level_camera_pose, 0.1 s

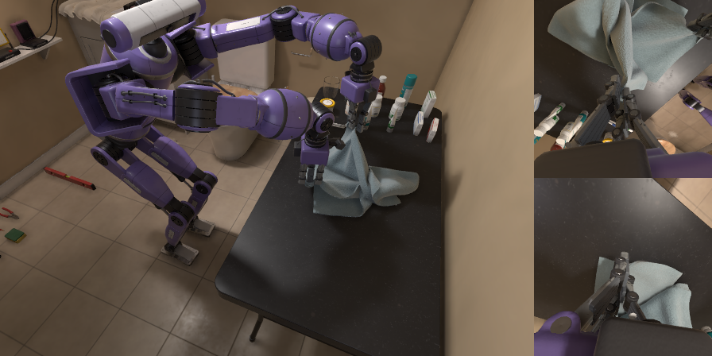R 143 729 689, 1 100 0, 7 0 100, 0. L 295 613 842, 7 100 -3, -90 5 -44, 0. Camera 833, 0 72 69, 100 0 0
R536682422501600500507500600000 L574653460507600497410505456000

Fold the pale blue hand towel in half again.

R534673418503600499498501600001 L574648461509599496409507460002
